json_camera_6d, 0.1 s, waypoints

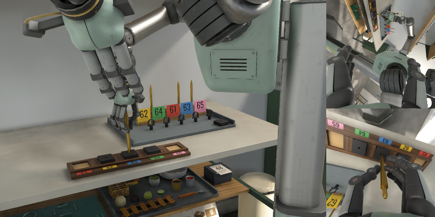R -126 63 1238, 3 96 27, -70 21 -68, 7, tips 0 -8 144, 23 22 146, 0 16 145, -23 23 146. L -72 -101 552, 18 22 96, -12 -96 24, 126, tips 0 76 145, 23 -74 147, 0 -74 147, -23 -74 147. Base. Camera 527, -3 -96 -27
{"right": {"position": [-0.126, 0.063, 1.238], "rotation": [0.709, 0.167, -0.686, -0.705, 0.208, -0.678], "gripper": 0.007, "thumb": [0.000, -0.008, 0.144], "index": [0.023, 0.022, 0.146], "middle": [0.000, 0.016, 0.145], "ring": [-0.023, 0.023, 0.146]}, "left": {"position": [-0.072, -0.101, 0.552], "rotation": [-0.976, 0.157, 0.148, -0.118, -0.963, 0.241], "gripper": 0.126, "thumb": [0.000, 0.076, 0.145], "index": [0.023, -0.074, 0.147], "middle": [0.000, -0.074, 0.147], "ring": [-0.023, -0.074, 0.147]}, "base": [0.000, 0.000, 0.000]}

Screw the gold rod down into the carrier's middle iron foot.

{"right": {"position": [-0.125, 0.065, 1.236], "rotation": [0.120, 0.262, -0.958, -0.992, 0.061, -0.108], "gripper": 0.000, "thumb": [0.000, 0.002, 0.139], "index": [0.023, 0.022, 0.147], "middle": [0.000, 0.004, 0.140], "ring": [-0.023, 0.022, 0.147]}, "left": {"position": [-0.072, -0.099, 0.552], "rotation": [-0.977, 0.157, 0.143, -0.117, -0.960, 0.253], "gripper": 0.126, "thumb": [0.000, 0.076, 0.145], "index": [0.023, -0.074, 0.147], "middle": [0.000, -0.074, 0.147], "ring": [-0.023, -0.074, 0.147]}, "base": [0.000, 0.000, 0.000]}
